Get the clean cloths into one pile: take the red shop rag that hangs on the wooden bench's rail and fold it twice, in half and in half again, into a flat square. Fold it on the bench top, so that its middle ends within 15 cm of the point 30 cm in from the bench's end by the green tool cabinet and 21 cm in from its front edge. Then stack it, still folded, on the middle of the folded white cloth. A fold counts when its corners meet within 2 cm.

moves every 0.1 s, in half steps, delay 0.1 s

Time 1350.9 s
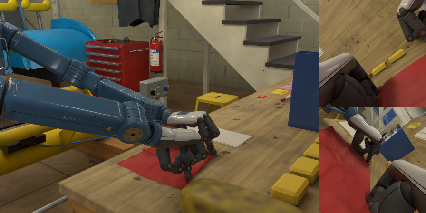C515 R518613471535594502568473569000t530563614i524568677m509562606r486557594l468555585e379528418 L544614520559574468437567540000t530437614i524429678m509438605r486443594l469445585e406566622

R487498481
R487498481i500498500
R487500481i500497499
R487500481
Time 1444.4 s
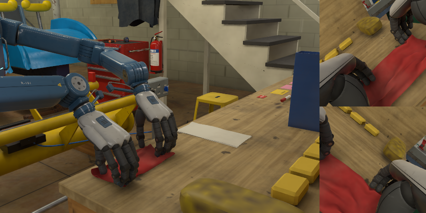C515 R464613475503600503585499448072t521520677i530613678m506613678r482612673l461616655e359534409 L489612525497600495435501576079t521483677i530383678m506383677r482382673l460378655e416542646

R492504504t502525496i499488499m500495499r500497500l500496500 L493502507t501507500m500492501l500498500
R492504504t502527495i500485498m500492499 L493502507t500501500m500496501
R492504504t501520495i500487498m500490499r500494500l500494500 L494502508t500498500m500498501
R494502505t500505499i500494499m500492500r500492500l500492500 L494502508t500497500m500500501
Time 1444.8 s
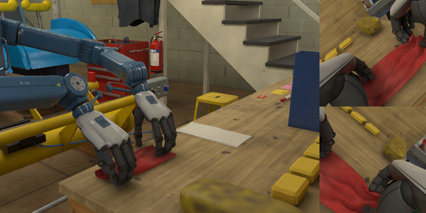C515 R463613476502600503585500448040t523543674i529601677m506608676r482608673l461611655e358534408 L488612526497600495435502576096t522493676i530378678m506372677r482377673l461374655e416542648

Rt499496502i500499500m500495501r500491500l500491500 Lm499502501
Rt499492503i500501501m500497501r500493500l500493500 Lm499504501
R496500502t499492503m500499502r500495500l500495500 Lm499506501
Rt500494502i500501501r500497500 Lm500506501
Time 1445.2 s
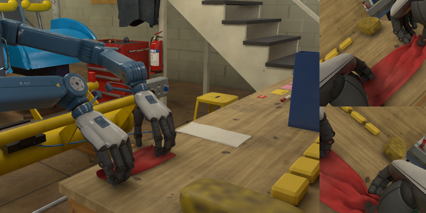C515 R463613476502600503585499448031t522546674i529596676m506600676r482598673l461601655e358534408 L488612526497600495435502576094t522490676i530378678m506371678r482377673l461374655e416542649

Rt500495501r500497500l500497500 Lm500506501
Rt500496501m500499501 L496504502m500506500
Rr500498500
Rt500497501 Lm500505500
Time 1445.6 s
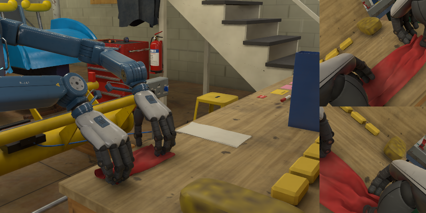C515 R463613476502600503585499448037t522540676i529597677m506598677r482594673l461597655e358534408 L488612526497600495435502576091t522490676i530378678m506377678r482377673l461374655e416542649

hold
Rt500496501i500502501m500502501r500502500l500501500
R498504503t500485502i501513502m500513502r500514501l500512501
Rt500470501i501527501m500526501r500531501l500525500
Rt500464500i500531499m500533500r501528501l498534497
Rt500469499m500528500r501518500l500525496 Lm500501500
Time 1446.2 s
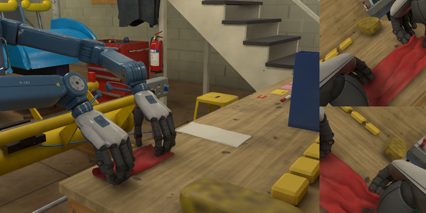C515 R463612476502600503585500448061t521527677i530611679m506607678r482608674l460610657e358534408 L488612526497600495435502576090t522490676i530378678m506379678r482377673l461374655e416542649

Rt500479498m500521499r500512498
Rt500488498m500515500
Lm499500500
Ri500498501m500505501 Lm499500501
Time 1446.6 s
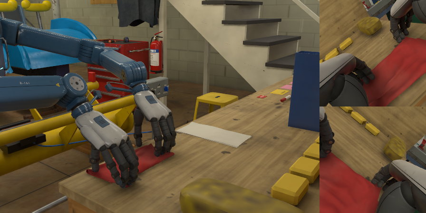C515 R463613476503600502585499448118t521495676i530632678m506635676r482631673l460634652e358534408 L488612526497600495435502576090t522490676i530378678m506379678r482377673l461374655e416542649

Rt500508502i500496501m500496502r500497500l501497501
R500502500t500515503i500493501m500492502r500494500l501495502 Lm500499501
Rt501521503i500491501m500490501
Rt501521501i500491500m500491500
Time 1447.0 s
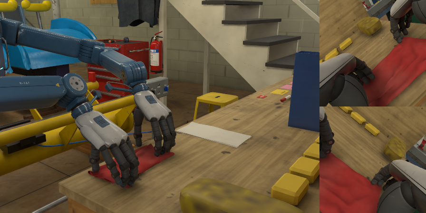C515 R463613476503600502585499448112t521499677i530628679m506637678r482629672l461632653e358534408 L488612526497600495435502576090t522490676i530378678m505379678r482377673l461374655e416542649

Rt501514500i500495500
R500506500t500507499m500495500r500497500l500497501
Rt500502499i500498499m500494500r500493500l500494501
Rt500499499m500494500r500492500l500492501 Lm500498500
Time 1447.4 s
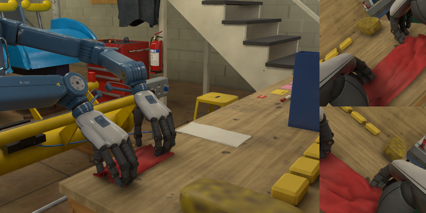C515 R463613476502600503585500448088t522515678i529620679m506629677r482626672l461629654e358534408 L488612526497600495435502576090t522490676i530378678m506379678r482377673l461374655e416542649

R499504502i500497500m500494501r500492500l500493500
R499504502i500497500m499494501r500494500l500494500 Lm500498501
R499504502r500496500
R497504500r500497500l500497500 Lm500498501
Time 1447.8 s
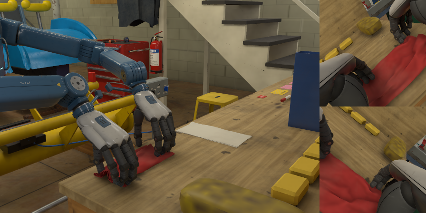C515 R464613476503600503585499448085t522514677i529616678m506623678r482616672l461618655e359534409 L488612526497600495435502576090t522490676i530378678m506379678r482377673l461374655e416542649

R497504500m500496500r500497500
Rt499501500l500498500
R498504499 Lm500497501
R500504500
Ri500499500r500499500
Rl500499500
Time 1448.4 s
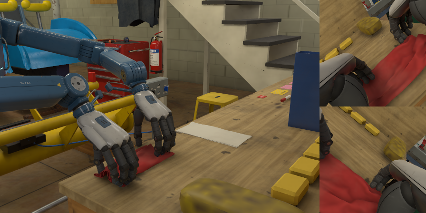C515 R464613475502600503585499448083t521513677i529615678m506619677r482612672l461615655e359534409 L488612527497600495435502576090t522490676i530378678m506378678r482377673l461374655e416542649

hold
R500504500t500501500m500499501
hold
Rm500499501 Lm500497501
R497504500r500499500l500499500
R498504499i500499500
R500504500
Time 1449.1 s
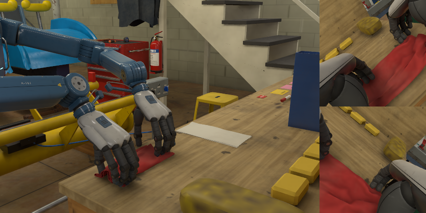C515 R465613475502600503585499448081t521513677i529615678m506618677r482611672l461614655e359534409 L488612527497600495435502576090t522490676i530378678m506378678r482377673l461374655e416542649

Lm499496501
Rt500502500r500499500
hold
Rm500500501
Ri500499500l500499500
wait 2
Rr500499500e500514503
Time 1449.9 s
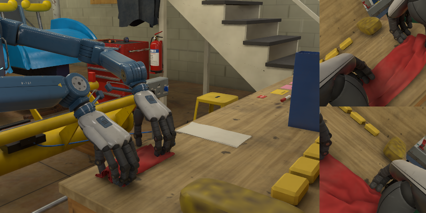C515 R465613475503600503585499448079t521514677i529613678m506616677r482610673l461613655e359534409 L488612527497600495435502576091t522490676i530378678m505378678r482377673l461374655e416542649

Rt500502500e498522503 Lm500497500
Rl500499500e496528505
Re496528505
Ri500499500m500499500e496526505 Lm501498501
